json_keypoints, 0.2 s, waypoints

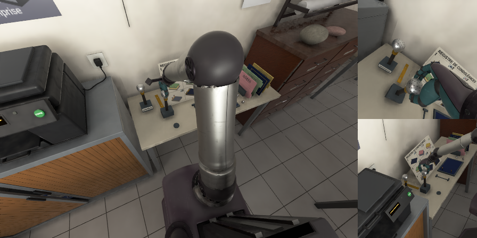R 595 76 212, 0 0 -100, 99 13 0, 42, tips 14 17 124, 23 73 125, 6 74 126, -10 43 56, -22 42 51. Camera 11 136 776, 55 -14 -82, -24 -97 0
{"arm": {"points": [595.7, 76.1, 331.9, 564.9, 72.4, 212.0, 625.9, 80.5, 211.8], "thumb": [14.4, 16.9, 124.4], "index": [23.4, 73.0, 125.5], "middle": [6.2, 73.8, 125.6], "ring": [-9.8, 42.7, 56.1], "little": [-21.9, 41.9, 51.1]}}

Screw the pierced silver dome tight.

{"arm": {"points": [596.7, 76.3, 330.6, 573.0, 79.8, 210.7, 619.2, 72.6, 210.5], "thumb": [17.0, 38.0, 120.4], "index": [22.2, 62.9, 123.5], "middle": [6.0, 62.5, 122.5], "ring": [-10.0, 42.5, 56.0], "little": [-21.4, 41.4, 51.4]}}
